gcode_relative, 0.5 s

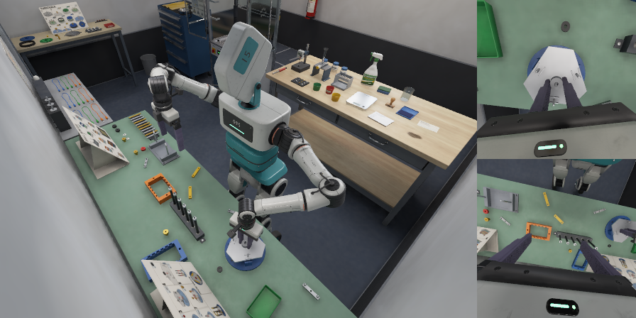R 428 -106 1235, 0 0 -100, 0 100 0, 128. L 412 339 918, 1 0 -100, 24 -97 0, 31. Base. Camera 772 683 1935, -48 -52 -71, -73 68 0

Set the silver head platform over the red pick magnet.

T2 G91 G1 X0.4 Y0.0 Z-9.9 A0.0 B0.0 C0.0 S0.3
